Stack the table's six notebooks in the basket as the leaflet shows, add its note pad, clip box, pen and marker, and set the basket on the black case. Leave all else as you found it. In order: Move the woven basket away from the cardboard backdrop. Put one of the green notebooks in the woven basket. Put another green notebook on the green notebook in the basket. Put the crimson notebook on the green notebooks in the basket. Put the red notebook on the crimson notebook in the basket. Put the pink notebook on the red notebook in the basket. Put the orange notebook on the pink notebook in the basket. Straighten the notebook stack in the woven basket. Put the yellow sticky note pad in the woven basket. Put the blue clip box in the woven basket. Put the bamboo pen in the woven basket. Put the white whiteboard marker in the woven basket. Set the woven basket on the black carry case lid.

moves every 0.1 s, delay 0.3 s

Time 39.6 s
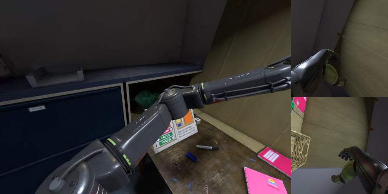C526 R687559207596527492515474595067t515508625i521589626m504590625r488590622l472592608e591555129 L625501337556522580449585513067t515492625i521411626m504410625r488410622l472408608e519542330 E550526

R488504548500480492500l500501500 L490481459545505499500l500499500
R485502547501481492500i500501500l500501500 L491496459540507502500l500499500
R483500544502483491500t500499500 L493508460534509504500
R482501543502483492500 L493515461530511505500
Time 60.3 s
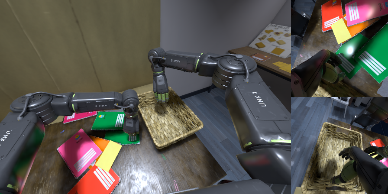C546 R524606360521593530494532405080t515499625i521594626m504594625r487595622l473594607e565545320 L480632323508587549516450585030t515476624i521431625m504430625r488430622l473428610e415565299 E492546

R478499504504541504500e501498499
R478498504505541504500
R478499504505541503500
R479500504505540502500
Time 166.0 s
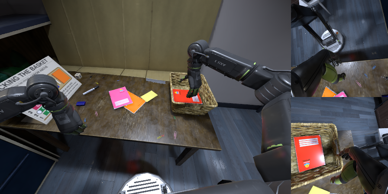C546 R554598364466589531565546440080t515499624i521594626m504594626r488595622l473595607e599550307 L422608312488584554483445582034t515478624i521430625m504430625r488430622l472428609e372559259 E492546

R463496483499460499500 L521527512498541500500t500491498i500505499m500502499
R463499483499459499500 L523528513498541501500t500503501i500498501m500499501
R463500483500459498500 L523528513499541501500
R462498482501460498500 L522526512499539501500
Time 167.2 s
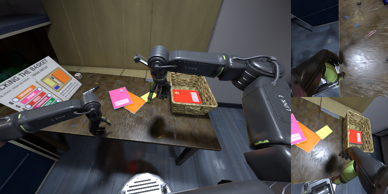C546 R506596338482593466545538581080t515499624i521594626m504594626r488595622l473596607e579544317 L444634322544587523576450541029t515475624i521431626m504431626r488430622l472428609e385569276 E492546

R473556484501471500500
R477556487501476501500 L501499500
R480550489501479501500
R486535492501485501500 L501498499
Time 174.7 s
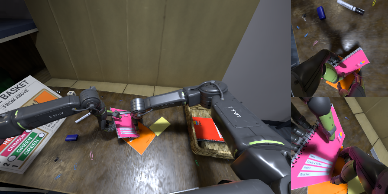C546 R485643328508594467476534591080t515499624i521594625m504594625r488595622l473596607e562568319 L459626327565570530564429529029t515474624i521431626m504431626r488431622l472429609e385568276 E492546

Lt500496500r500505500l500506500
Lt500496500r500501500l500506500
Lt500496500l500506500
Lt500496500l500506500
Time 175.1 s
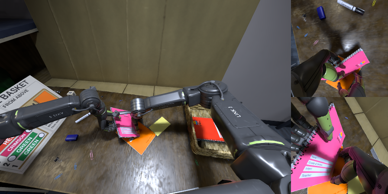C546 R485644328509594467476534591080t515499624i521595625m504594625r488595622l473596607e562568319 L459626327565570530564429529021t515468624i521431625m504433625r488437622l472436609e385568276 E492546

Lt500496500l500501500
Lt499496500
Lt499496500
Lt500496500
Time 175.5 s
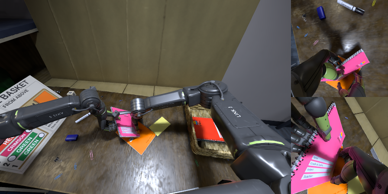C546 R485644328509594467476534591080t515499624i521595625m505594625r488595622l473596607e562568319 L459626327565570530564429529017t516464624i521431625m504433625r488437622l472442610e385568276 E492546

Ri501499501 Lt500496500
Lt501494498i500505499m500502500r500502499l500496500
Lt502483493i500512498m500506499r500503499
Lt503474486i499516495m501509497r500504499
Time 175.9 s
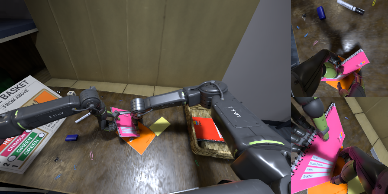C546 R485643328509594467476534591080t515499624i521595625m505594625r488595622l473596607e562568319 L459626327565570530564429529012t515459625i521431625m504433625r488437622l472440610e385568276 E492546

Lt503475486i499514495l500500499
Lt503476487i499514495m500507497r501505498l501503499
Lt503477488
Ri500500499 Li500515495m500507498l500501500
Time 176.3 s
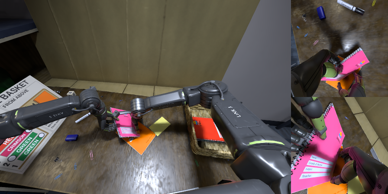C546 R485643328508594467476534591080t515499624i521594626m505594625r488595622l473596607e562568319 L459626327565570530564429529002t516453622i520436625m504436624r487437622l472437609e385568276 E492546

Lr500504499
R504493501 L501491500
R511480504 L502478500500502500500
R523467506500503500500 L509469504501510499500
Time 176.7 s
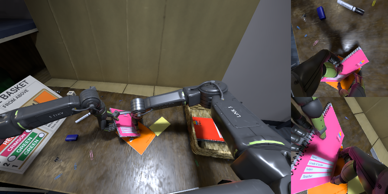C546 R486643328509594467476534591080t515499624i521594625m505594625r488595622l473596607e562568319 L459626327565570530564429529002t516453622i521436625m504437625r488438621l473438609e385568276 E492546

R536459505498507500500 L519468508503523497500
R547459503496513499500 L526471512504532496500
R553463501495518499500 L529476514505536495500
R557467498494521499500 L529478514504537494500
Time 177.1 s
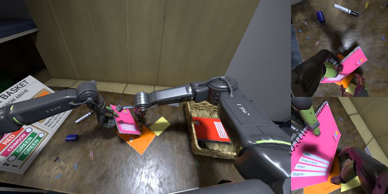C546 R497629330506593465483536592080t515499624i521594625m505594625r488595622l473596607e572561319 L465614329572568516567427512002t516453622i521436625m504437624r488439621l472438609e387564279 E492546

R558468496493522500500 L530478514503537493500
R559468497493523500500m499500500 L531477514502537493500
R561467498494523501500 L531479513502537493500
R560467498494522501500e544485463 L531480513501538493500
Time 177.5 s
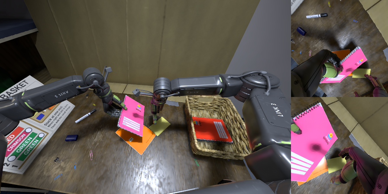C546 R517617329496591458508542590080t515499624i521594625m505594625r488595622l473596607e592553311 L475605334576562483559422478002t517453622i521436625m504437624r488439621l472438609e395562287 E492546

R558467497494522501500 L532479513500538493500
R557467496494523502500 L531480513499535493500t501477488l500501500
R559467495494523503500 L527483512498531494500
R556468495494521503500 L519488508499522496500
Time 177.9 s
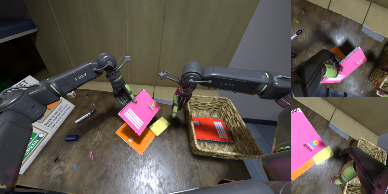C546 R541603329479587455535550579080t515499624i521594625m504594625r488595622l473596607e611547295 L488596339561555443530417452002t517453622i521436625m504437624r488439621l472438609e413559299 E492546

R549471496495518503500
R533479497497513502500 L499498499500502499500
R514490498 L496499499
R502497499
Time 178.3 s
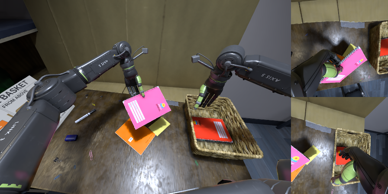C546 R566589327459581458556559559080t515499624i521594625m504594625r488595622l473596607e622547278 L495591342542551425509415448002t516453622i521436625m504437624r488439621l473439609e429555304 E492546

L499499500500499500500
hold
R500499499
B501500497
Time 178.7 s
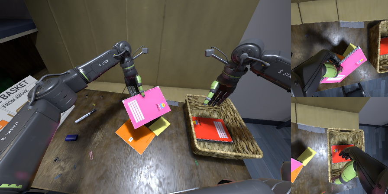C546 R568587327458581458557559557080t515499624i521594625m504594625r488595622l473596607e624547276 L495591342543550425509415448002t516453622i521436625m504437624r488439621l473439609e430555304 E492546

B503499490
B505498479
Lt500477489 B508497467
B511497456
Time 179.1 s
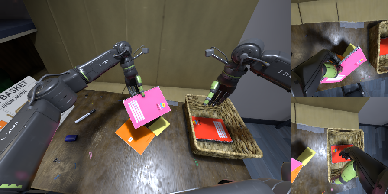C546 R568587327458581458557559557080t515499624i521594625m504594625r488595622l473596607e624547277 L496591342543550425509415448002t516453622i521436625m504437624r488439621l473439609e430555304 E492546

B514496446
B516495438
B517494431
B518494426
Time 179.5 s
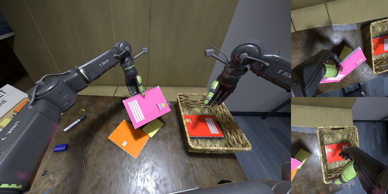C546 R568588327458581458557559557080t515499624i521594625m504594625r488595622l473596607e623547278 L496591342543550425509415448002t516453623i521436625m504437625r488439621l473439609e428555302 E492546

B519493423
B520493421
B520493421
B519494422
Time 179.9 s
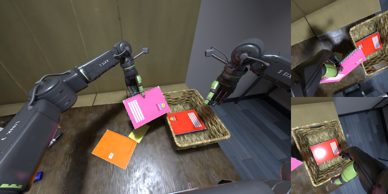C546 R568587327458581458557559557080t515499624i521594625m504594625r488595622l473596607e623547278 L496591342543550425509415448002t516453623i521436625m504437625r488439621l473439609e428555301 E492546

B518494426
B517494431
B516495438
B513496446
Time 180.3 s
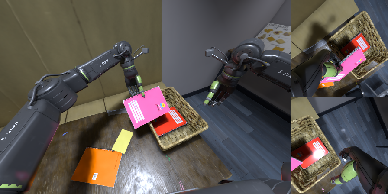C546 R568588327458581458557559557080t515499624i521594625m504594625r488595622l473596607e623547278 L496591342543550425509415448002t516453623i521436625m504437625r488439621l473439609e428555301 E492546

Lt499477487 B511496456
B509497466
B506498477
B502499489
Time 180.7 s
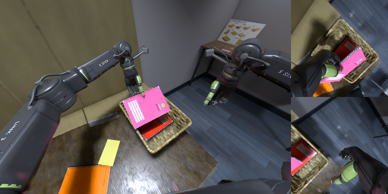C546 R568587327458581458557559557080t515499624i521594625m504594625r488595622l473596607e623547277 L495591342543550425509415448002t516453623i521436625m504437625r488439621l473439609e429555303 E492546

hold
hold
hold
hold
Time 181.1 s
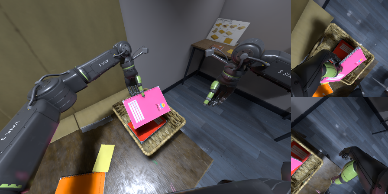C546 R568587327458581458557559557080t515499624i521594625m504594625r488595622l473596607e624547276 L495591342543550425509415448002t516453623i521436625m504437625r488439621l473439609e429555304 E492546

hold
hold
hold
L499512497498493501500
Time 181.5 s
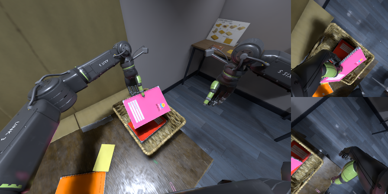C546 R568588327458581458557559557080t515499624i521594625m504594625r488595622l473596607e624547276 L496591342543550425509415448002t516453623i521436625m504437625r488439621l473439609e430555304 E492546

L499527496497488502500
L499539496497489502500
L500542498498492502500
L500544498
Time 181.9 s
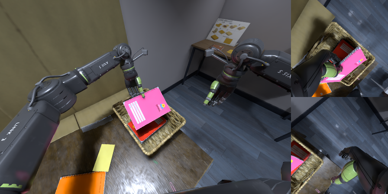C546 R568588327458581458557559557080t515499624i521594625m504594625r488595622l473596607e624547276 L496597342549549428515414451002t516453623i521436625m504437625r488439621l473439609e428559304 E492546

L500541498
L499533498
L499523498
L499511498
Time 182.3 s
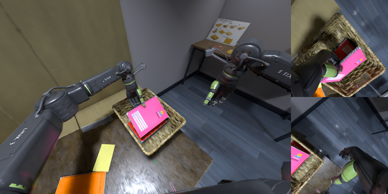C546 R568588327458581458557559557080t515499624i521594625m504594625r488595622l473596607e624547276 L496618341553549430520413454002t516453623i521436625m504437625r488439621l473439609e427568302 E492546

L500503499
hold
Lt500478488i500516494r500502500
hold
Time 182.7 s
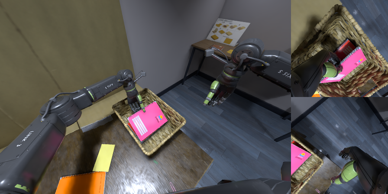C546 R568587327458581458557559557080t515499624i521594625m504594625r488595622l473596607e624547276 L496622341553549431520413454002t516453623i521436625m504437625r488439621l473439609e428572302 E492546

hold
L498498499
hold
hold
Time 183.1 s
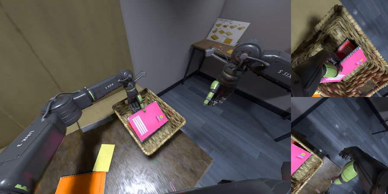C546 R568588327458581458557559557080t515499624i521594625m504594625r488595622l473596607e624547276 L496622341553549431520414454002t516454623i521436625m504437625r487439622l473439609e428572302 E492546

hold
L499499498t499488495i500508498m500503499
L499500498t500499500i500501500m500501500r500501500
L499500499t500502500i500498500m500498500r500498500l500498500
Lt500504500i500496500m500495500r500495500l500495500
Lt499514500i500493500m500492500r500492500l500493500
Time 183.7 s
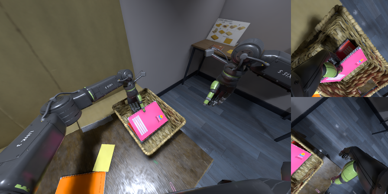C546 R568588327458581458557559557080t515499624i521594625m504594625r488595622l473596607e624547276 L496622341553549431520414454003t516455623i522436625m504437625r487439622l473439609e428572302 E492546

Lt499516500i500492500r500496500l500494500
Lt499512501i499493500
Lt500506501
L499501500502498504500i500502500m500501500
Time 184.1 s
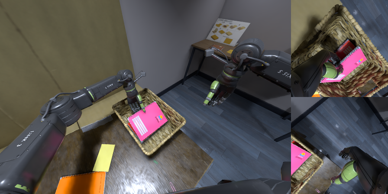C546 R568588327458581458557559557080t515499624i521594625m504594625r488595622l473596607e624547276 L496622341553549431520413454022t515466623i522428625m504430625r487432622l473433609e428572302 E492546

L499506501506495510500t500501500i500507500m500504500
L499510503510493515500i500509500m500505500
L498514504512493517500
L497517505514495516500
